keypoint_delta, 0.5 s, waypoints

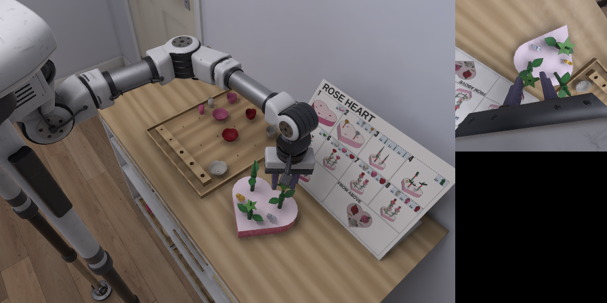R 141 704 490, 0 100 0, -100 0 2, 35. Base. Camera 858, 0 76 65, 100 0 0

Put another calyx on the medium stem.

R500513501465500501535500499 B500500500
